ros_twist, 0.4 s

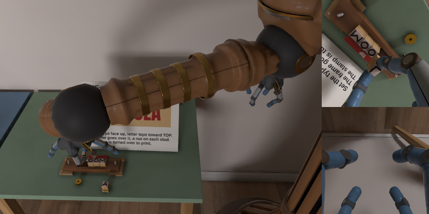R 365 -208 99, 16 2 -99, 98 13 16, 90, tips 0 -55 179, 54 0 179, 0 55 179, -54 0 179. L 580 606 97, 16 -13 -98, -80 57 -21, 20, tips 0 19 179, 130 0 170, 0 -20 179, -130 0 169. Base. Camera -194 789 973, 61 -45 -66, -61 -79 -3

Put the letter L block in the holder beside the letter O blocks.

right_twist: {linear: {x: 0.001, y: -0.001, z: -0.001}, angular: {x: 0.00, y: 0.00, z: 0.00}}
right_gripper: {position: 0.090}
right_thumb: {thumb_x: 0.000, thumb_y: 0.000, thumb_z: 0.000}
right_index: {index_x: 0.000, index_y: 0.000, index_z: 0.000}
right_middle: {middle_x: 0.000, middle_y: 0.000, middle_z: 0.000}
right_ring: {ring_x: 0.000, ring_y: 0.000, ring_z: 0.000}
left_twist: {linear: {x: 0.015, y: 0.012, z: -0.020}, angular: {x: 0.01, y: -0.01, z: -0.15}}
left_gripper: {position: 0.005}
left_thumb: {thumb_x: 0.000, thumb_y: 0.000, thumb_z: 0.000}
left_index: {index_x: 0.000, index_y: 0.000, index_z: 0.000}
left_middle: {middle_x: 0.000, middle_y: 0.000, middle_z: 0.000}
left_ring: {ring_x: 0.000, ring_y: 0.000, ring_z: 0.000}
cmd_vel: {linear: {x: 0.000, y: 0.000}, angular: {z: 0.000}}
